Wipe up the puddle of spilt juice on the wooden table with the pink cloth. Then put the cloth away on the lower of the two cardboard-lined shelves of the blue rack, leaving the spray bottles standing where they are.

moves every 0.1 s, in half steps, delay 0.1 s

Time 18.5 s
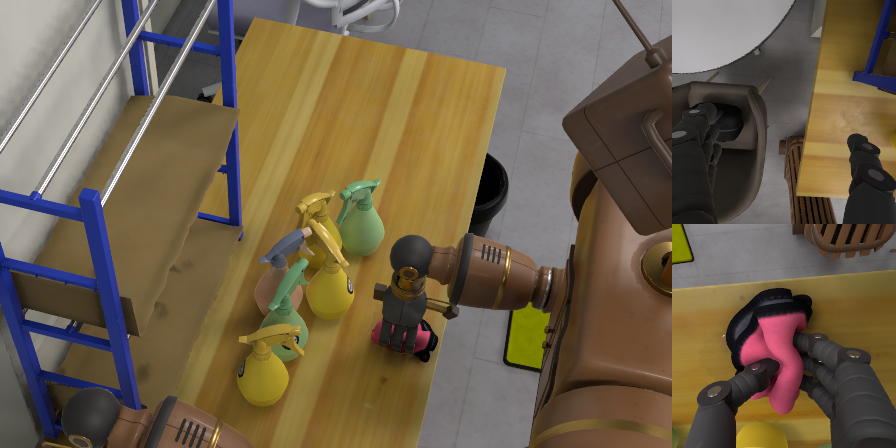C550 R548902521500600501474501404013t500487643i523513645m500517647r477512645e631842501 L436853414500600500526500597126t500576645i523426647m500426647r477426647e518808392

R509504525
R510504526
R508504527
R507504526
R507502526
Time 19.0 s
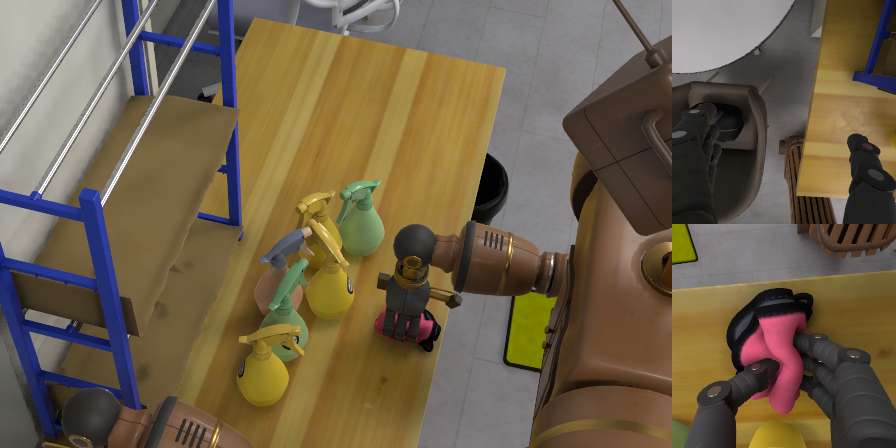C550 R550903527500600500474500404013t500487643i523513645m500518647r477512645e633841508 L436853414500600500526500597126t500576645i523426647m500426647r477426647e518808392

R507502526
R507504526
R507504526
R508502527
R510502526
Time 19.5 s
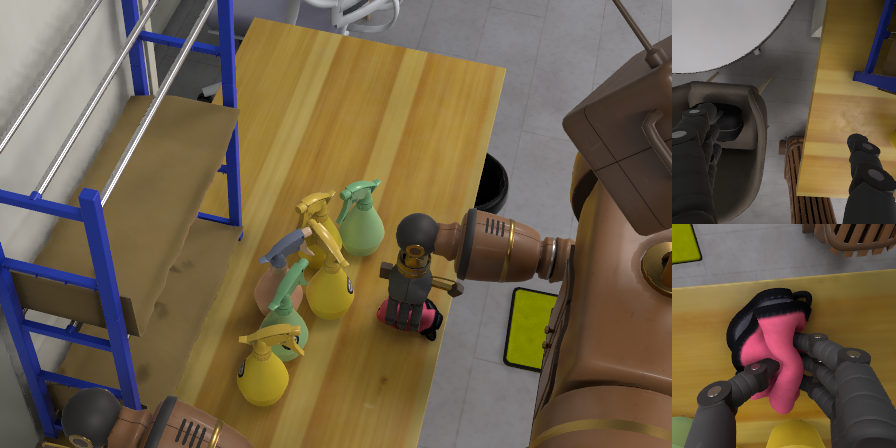C550 R551902533500600500474500404013t500487643i523513645m500517647r477512645e635838514 L436853414500600500526500597126t500576645i523426647m500426647r477426647e518808392

R510502526
R509502525
R507504526
R509504525
R510502526
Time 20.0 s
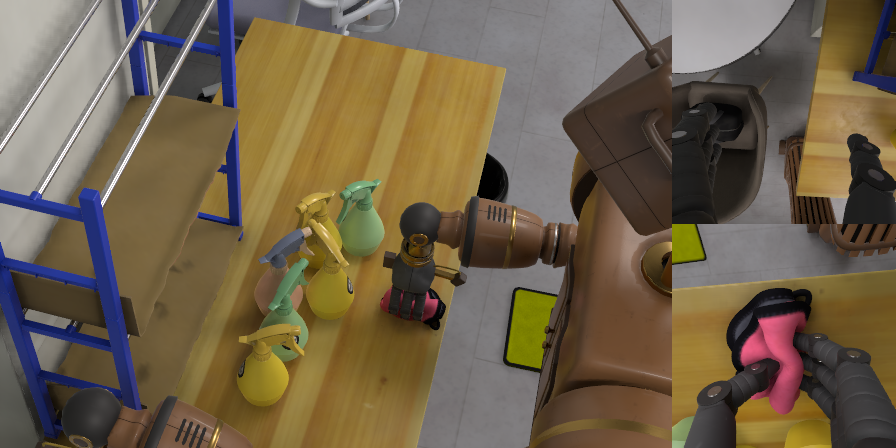C550 R553903540500600500474500404013t500487643i523513645m500518647r477512645e636836521 L436853414500600500526500597126t500576645i523426647m500426647r477426647e518808392

R509502525
R507502526
R507504526
R505504518
hold
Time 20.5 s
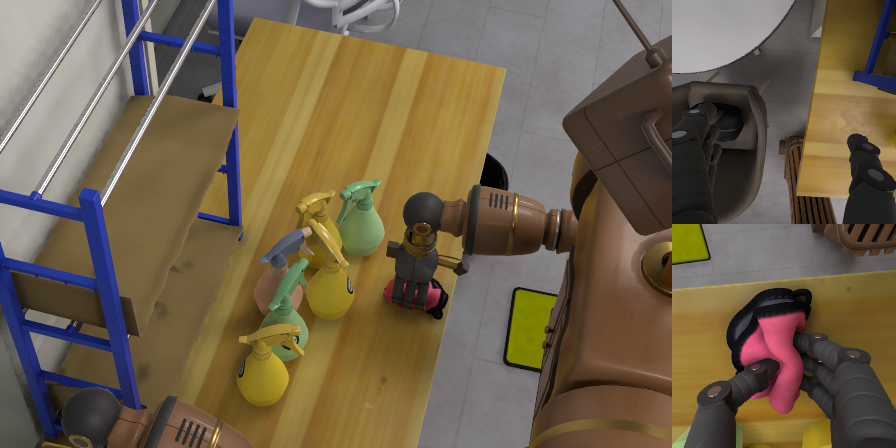C550 R555903545500600500474500404013t500487643i523513645m500517647r477512645e637833526 L436853414500600500526500597126t500576645i523426647m500426647r477426647e518808392

hold
hold
hold
hold
R501502502
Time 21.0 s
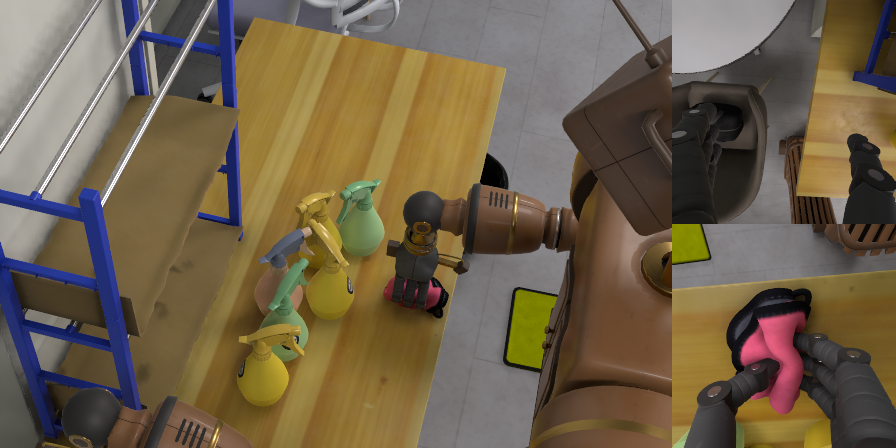C550 R555903546500600500474500404013t500487643i523513645m500517647r477512645e637833527 L436853414500600500526500597126t500576645i523426647m500426647r477426647e518808392

R495502496
R488502491
R482502485
R479502479
R481502474
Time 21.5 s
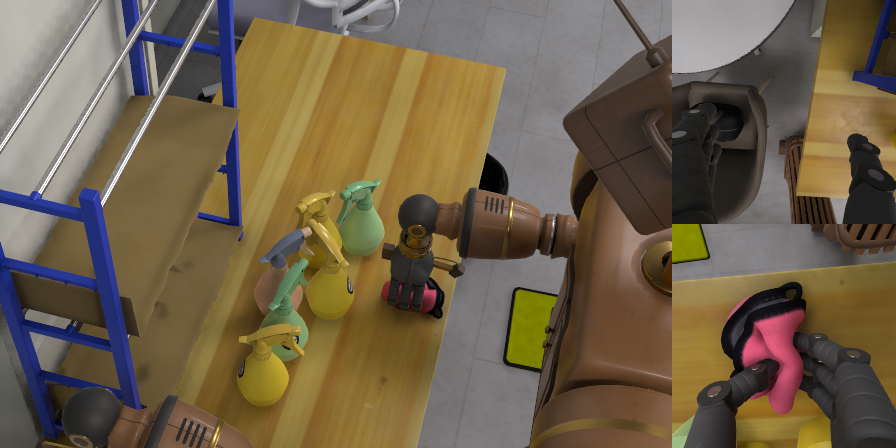C550 R552902544500600501474501404013t500487643i523513645m500517647r477512645e635834524 L436853414500600500526500597126t500576645i523426647m500426647r477426647e518808392

R483502470
R486502471
R492502473
R493502472
R495502471
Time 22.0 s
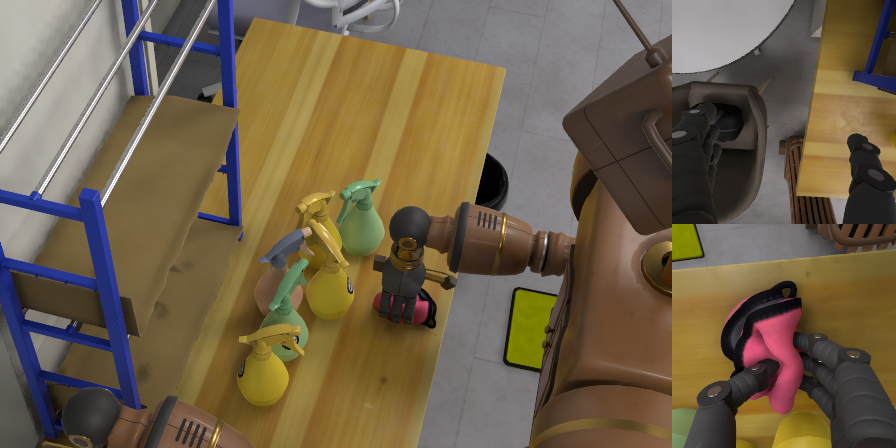C550 R548903536500600501474501404013t500487643i523513645m500517647r477512645e631838517 L436853414500600500526500597126t500576645i523426647m500426647r477426647e518808392

R493502472
R493502472
R492502470
R494502469
R495502471
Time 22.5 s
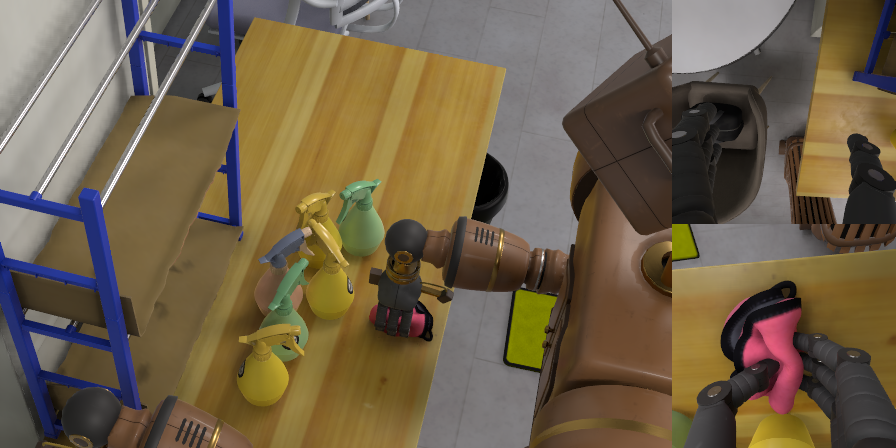C550 R546903529500600501474501404013t500487643i523513645m500517647r477512645e629841509 L436853414500600500526500597126t500576645i523426647m500426647r477426647e518808392

R496504472
R494504473
R493502472
R492502470
R492502470
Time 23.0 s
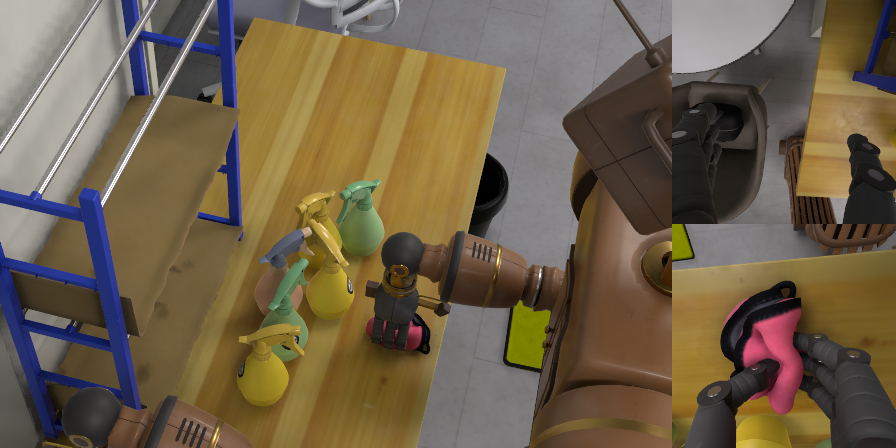C550 R544903522500600501474501404013t500487643i523513645m500517647r477512645e627843502 L436853414500600500526500597126t500576645i523426647m500426647r477426647e518808392

R493502472
R495504471
R495504471
R495502471
R494502469
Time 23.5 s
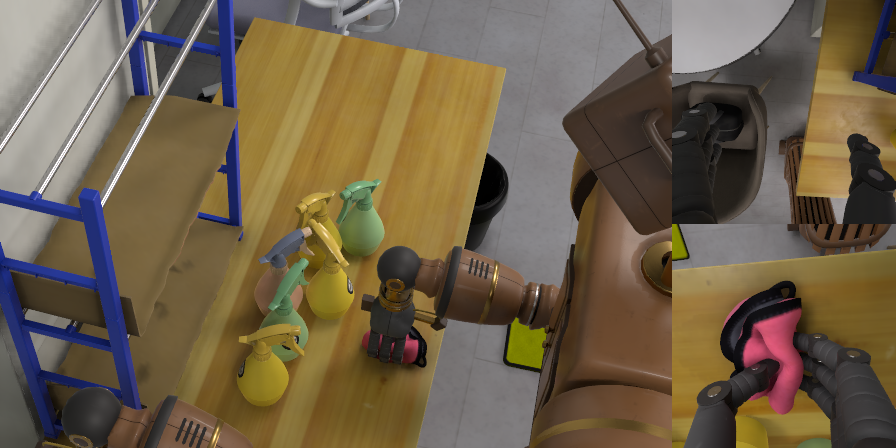C550 R542903515500600501474501404013t500487643i523513645m500517647r477512645e625844493 L436853414500600500526500597126t500576645i523426647m500426647r477426647e518808392

R494502469
R495502471
R495504471
R495504471
R494504473
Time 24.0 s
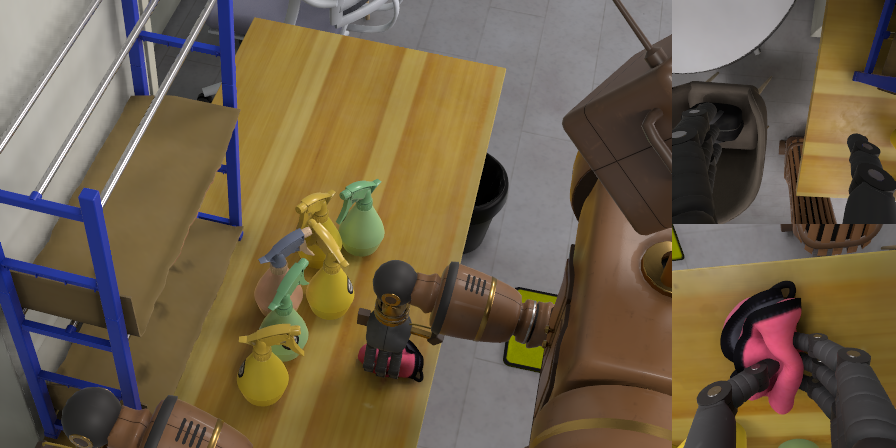C550 R540903507500600501474501404013t500487643i523513645m500517647r477512645e623844484 L436853414500600500526500597126t500576645i523426647m500426647r477426647e518808392

R496504481
hold
hold
hold
hold
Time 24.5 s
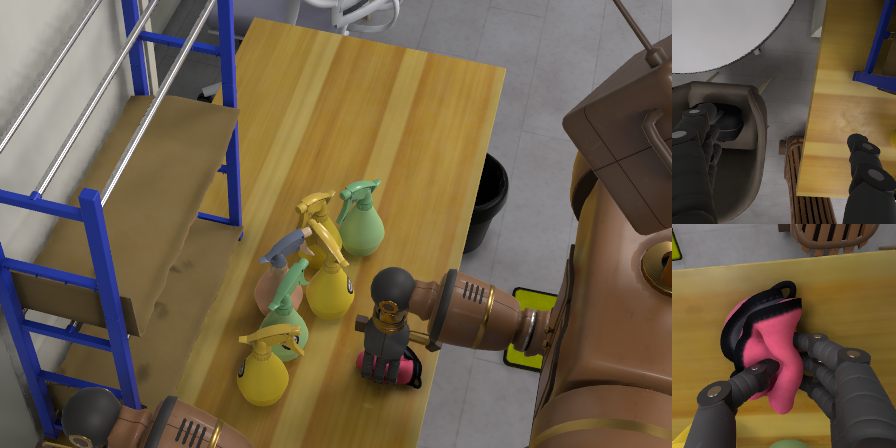C550 R539903504500600501474501404013t500487643i523513645m500517647r477512645e622844480 L436853414500600500526500597126t500576645i523426647m500426647r477426647e518808392

R501502497
R501494497
R501484497
R498474497
R496464497
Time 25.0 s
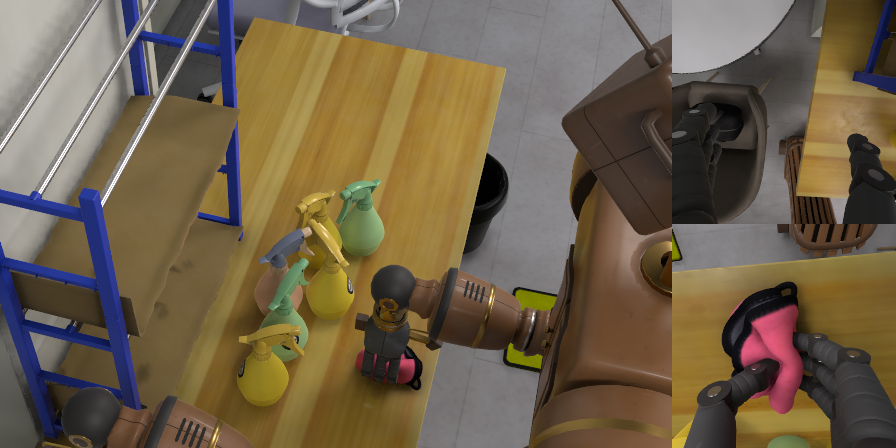C550 R539900503500600501474501404013t500487643i523513645m500517647r477512645e622844480 L436853414500600500526500597126t500576645i523426647m500426647r477426647e518808392

R489444497503510505500
R482428496504518511500
R478420498503518514500
R478420501503516514500
R478420505502514515500
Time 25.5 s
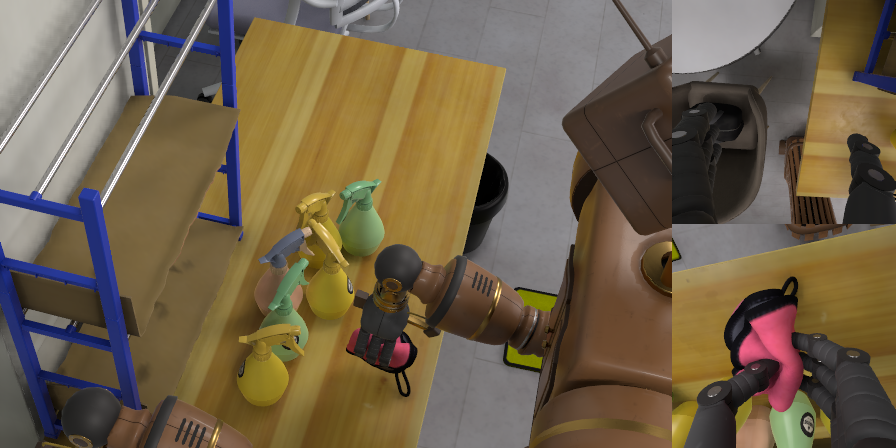C550 R535883503492600504463500407013t500487643i523513645m500517647r477512645e620844476 L436853414500600500526500597126t500576645i523426647m500426647r477426647e518808392

R478420505500512516500
R478422505499512519500
R476424506499512519500
R476426506500514521500
R475428505498514522500
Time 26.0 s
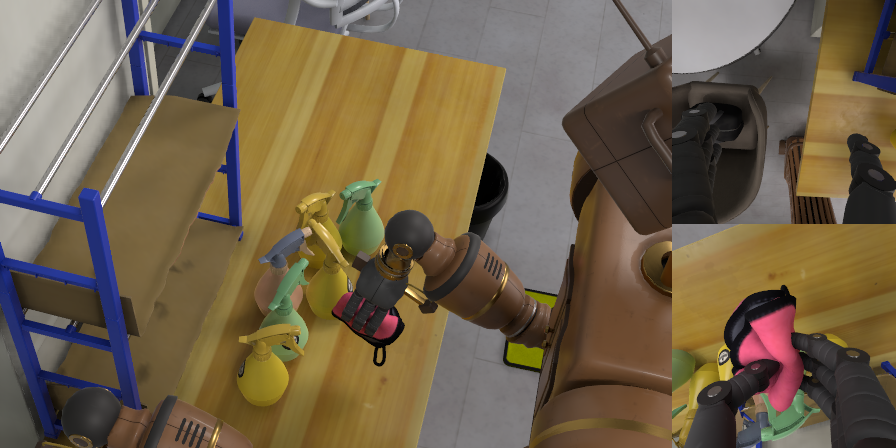C550 R528861504476597506453493412013t500487643i523512645m500517647r477512645e615843476 L436853414500600500526500597126t500576645i523426647m500426647r477426647e518808392

R473432506497516523500
R474436507497518523500
R473440508497520523500
R471444509497522523500
R470450512495524524500
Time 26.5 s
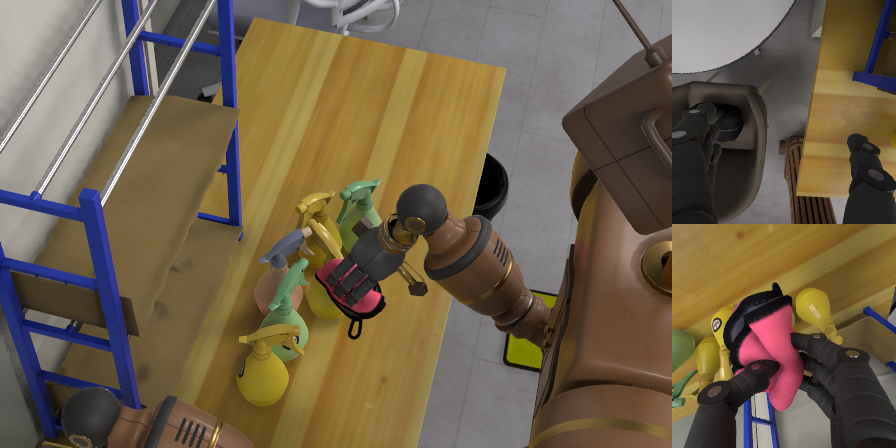C550 R520843506457590509442479421012t500488643i523512645m500517647r477512645e609843477 L436853414500600500526500597126t500576645i523426647m500426647r477426647e518808392

R468454513493526524500
R468460516493526524500
R468464516492522523500
R480478509494514515500
Rt500517492
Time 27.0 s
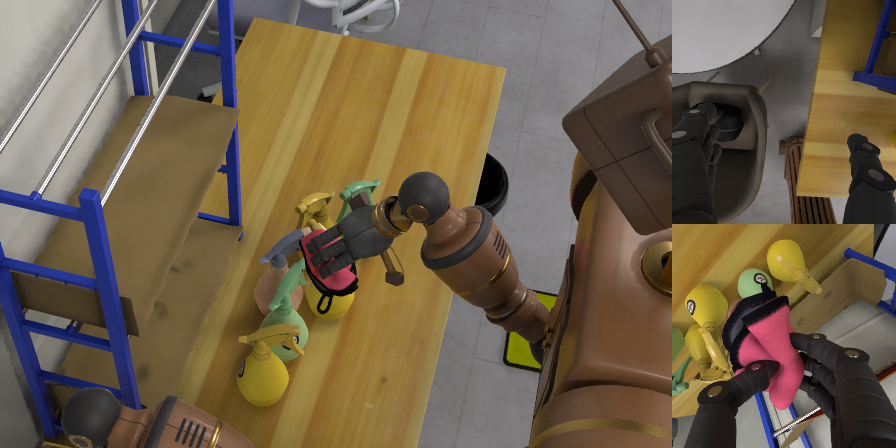C550 R512832510442580514433463436012t500488643i523512645m500517647r477512645e605843478 L436853414500600500526500597126t500576645i523426647m500426647r477426647e518808392

hold
Rr500492497
hold
hold
hold
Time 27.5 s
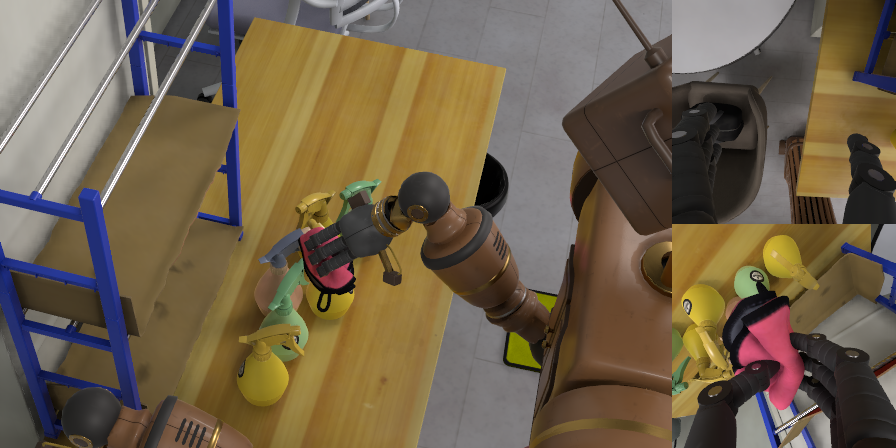C550 R511831510441579515432461438012t500488643i523512645m500517647r477511645e604843478 L436853414500600500526500597126t500576645i523426647m500426647r477426647e518808392

hold
hold
hold
hold
hold
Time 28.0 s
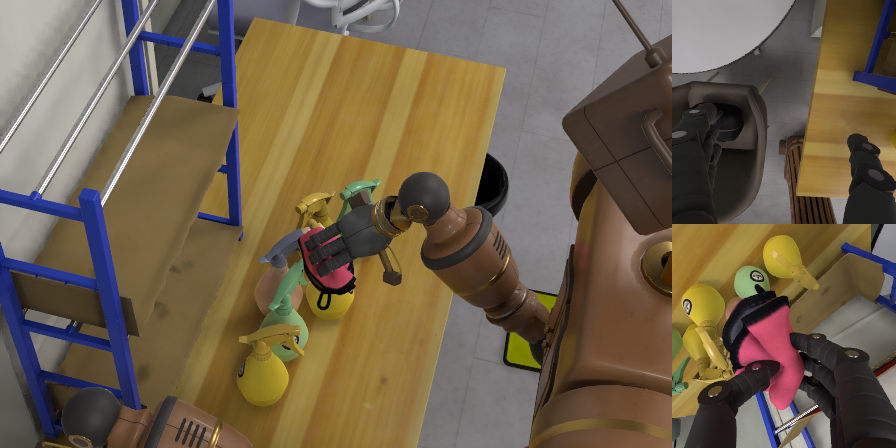C550 R511832510441579515432461438012t500488643i523512645m500517647r477511645e605843478 L436853414500600500526500597126t500576645i523426647m500426647r477426647e518808392

hold
hold
hold
hold
hold
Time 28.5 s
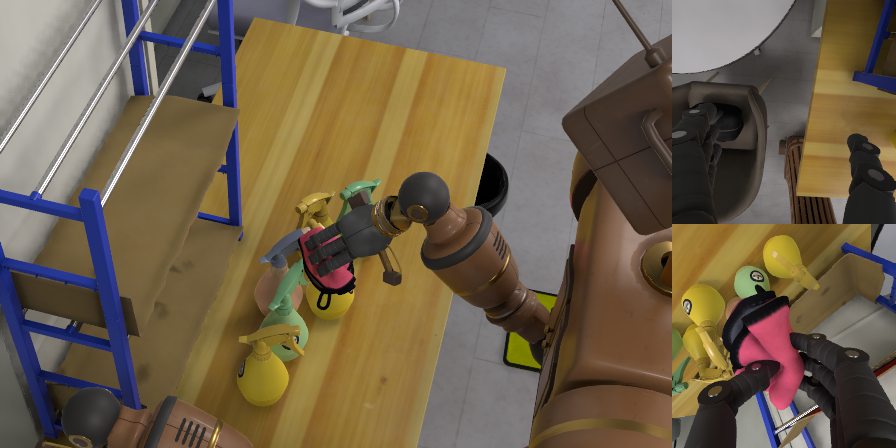C550 R511832510441579515432461438012t500488643i523512645m500517647r477511645e605843478 L436853414500600500526500597126t500576645i523426647m500426647r477426647e518808392

hold
hold
hold
hold
hold
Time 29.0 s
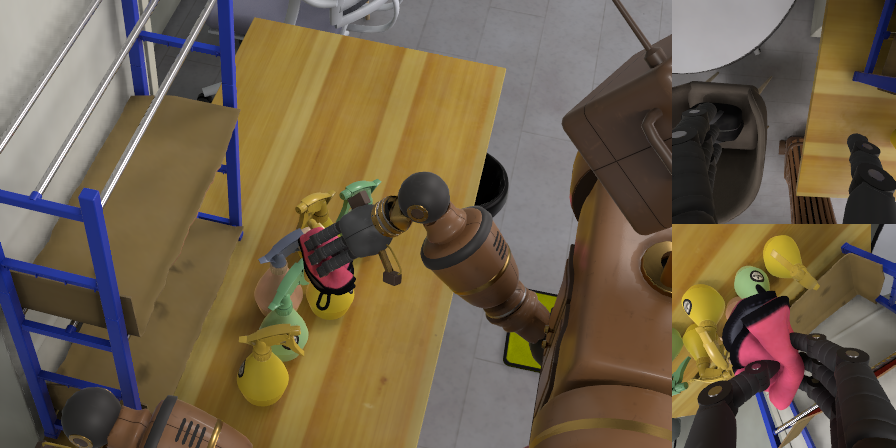C550 R511832510441579515432461438012t500488643i523512645m500517647r477511645e605843478 L436853414500600500526500597126t500576645i523426647m500426647r477426647e518808392

hold
hold
hold
hold
hold
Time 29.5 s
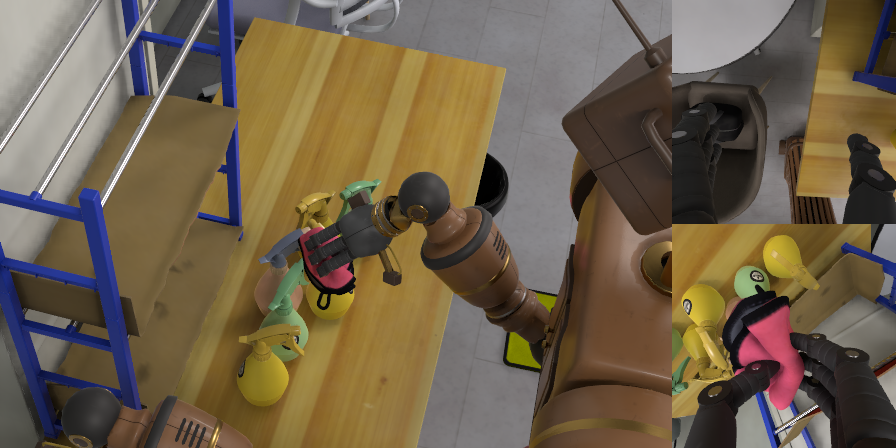C550 R511832510441579515432461438012t500488643i523512645m500517647r477511645e605843478 L436853414500600500526500597126t500576645i523426647m500426647r477426647e518808392

hold
hold
hold
hold
hold
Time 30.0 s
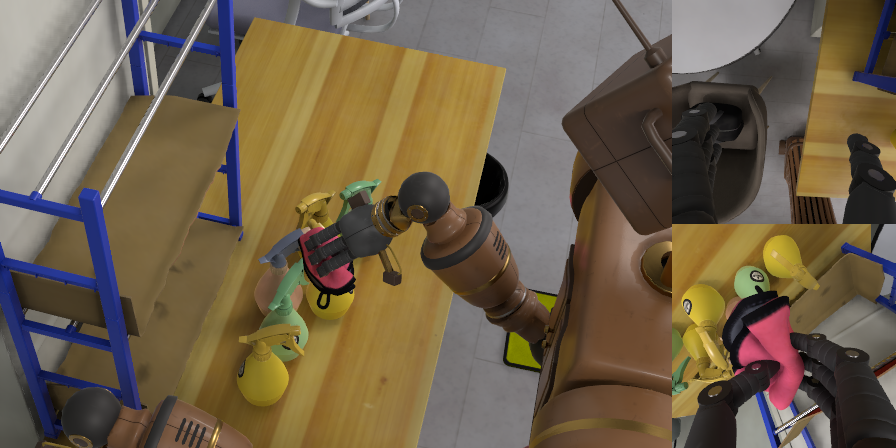C550 R511832510441579515432461438012t500488643i523512645m500517647r477511645e605843478 L436853414500600500526500597126t500576645i523426647m500426647r477426647e518808392

hold
hold
hold
hold
hold
